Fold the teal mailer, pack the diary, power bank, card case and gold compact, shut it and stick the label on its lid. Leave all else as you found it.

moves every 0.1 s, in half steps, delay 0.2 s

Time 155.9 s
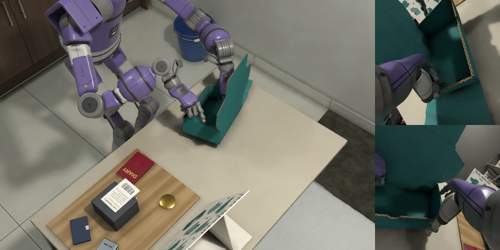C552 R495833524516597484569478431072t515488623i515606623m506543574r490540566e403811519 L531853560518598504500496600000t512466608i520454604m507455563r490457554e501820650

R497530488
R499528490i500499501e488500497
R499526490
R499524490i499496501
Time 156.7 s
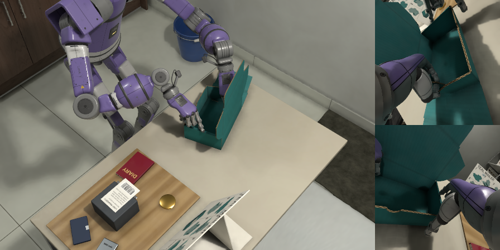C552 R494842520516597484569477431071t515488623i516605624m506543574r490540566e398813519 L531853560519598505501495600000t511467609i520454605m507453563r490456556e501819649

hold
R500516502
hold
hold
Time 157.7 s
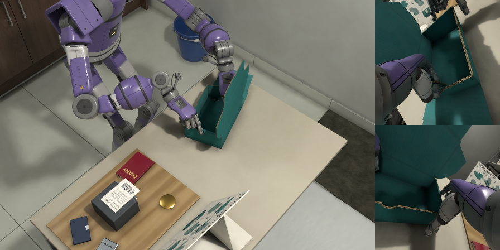C552 R493845520516597484569477431071t515488623i515605624m506543574r490540566e397813520 L531853560519598505500495600000t512467608i520454604m507453562r490456555e501819650

R502484498
R504478498
R506476500i500499500
R508480505i499499500
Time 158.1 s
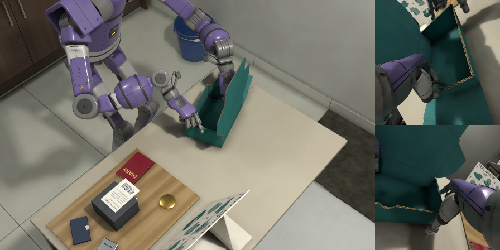C552 R493842520516597484569478431073t515488623i516607623m506543574r490540566e398813519 L531853560518598504500496600000t512467608i520454604m506454562r490456555e501820650

R511488509i499499500
R513494513
R513498511
R509500507
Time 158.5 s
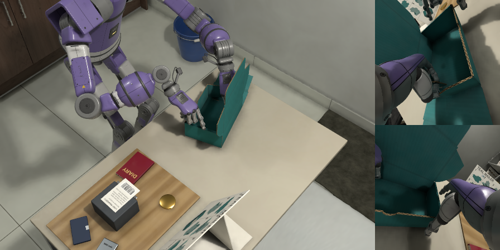C552 R495839522516597484569478431072t515488623i515606623m506543574r490540566e401812520 L531853560518598504500496600000t512467608i520454604m507454562r490456555e501820650

R504500502
hold
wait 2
R502508498
R502514498
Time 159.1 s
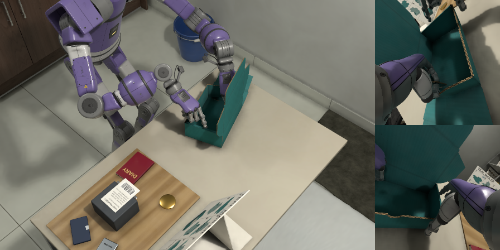C552 R496838523516597484569478431072t515488623i515606623m506543574r490540566e402813520 L531853560518598504500496600000t512467608i520454604m507454562r490456555e501820650

R500518498
R500516498
R502518498e498500498
R502518500e498500500
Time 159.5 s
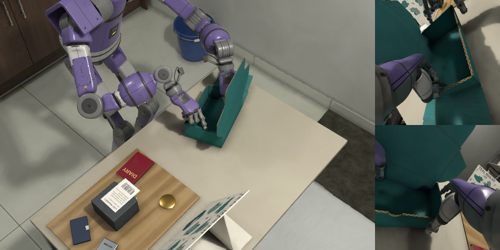C552 R496841523516597484569478431072t515488623i515606623m506543574r490540566e402813521 L531853560518598504500496600000t512467608i520454604m507454562r490456555e501820650

R502520502i500498501e498502502
R502522502
Ri501495502
Ri502493503
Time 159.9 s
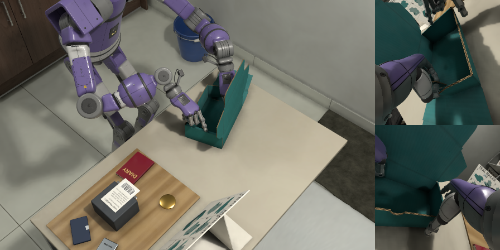C552 R496843523517597483568476431074t515488623i514610622m506543574r490540566e401813521 L531853560518598505500495600000t512467608i520454604m507453562r490456555e501819650

R502516498i503492503
Ri503491503
Ri503491503
Ri503490503
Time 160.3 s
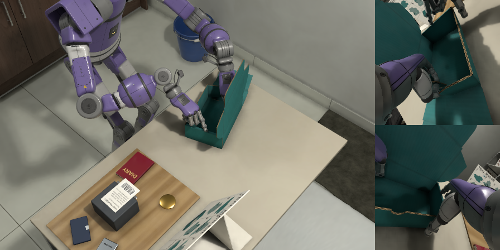C552 R496843523518597482568475431074t515488623i514609622m506543574r490540566e401814521 L531853560518598505500495600000t512467608i520454604m507453562r490456555e501819650

Ri503490504
Ri503488504
Ri503486505
R500508502i503485504
R500500502i503484505
R502500506i502485504
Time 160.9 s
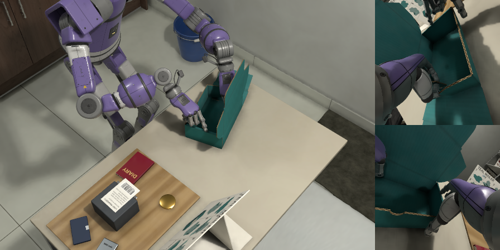C552 R496843522518597482568474431072t515488623i515607623m506543574r490540566e401814521 L531853560518598505500495600000t512467608i520454604m507453562r490456555e501819650

R505502512
R505510510
R502518506
R500526502i501491502
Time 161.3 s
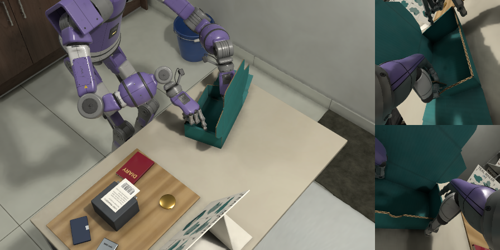C552 R497842524517597483568476431069t515488623i516600625m506543574r490540566e402814521 L531853560518598505500495600000t512467608i520454604m507453562r490456555e501819650

R500532500
hold
hold
hold
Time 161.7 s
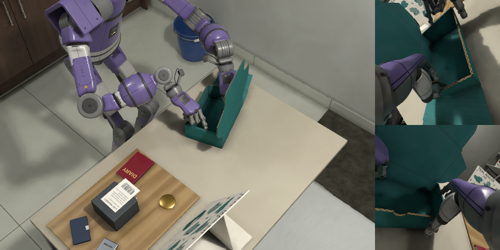C552 R497843524519596482568474432071t515488623i516604624m506543574r490540566e401815522 L531853560518598505500495600000t512467608i520454604m507453562r490456555e501819650

hold
hold
R500482498t500504501i501483504
R500446500507496509500t500502501i500485504
R508442503505484508500i499495501
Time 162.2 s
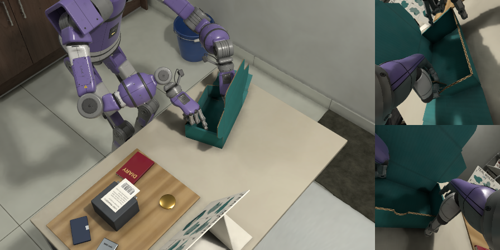C552 R497842524518597482568475432067t515489623i517598626m506543574r490540566e402814521 L531853560518598504500495600000t512467608i520454604m507453562r490456555e501820650

R511460507503472508500i499510498e504466476
R513480507503466508500i499512497
R515490507503464508500
R517496507503462508500
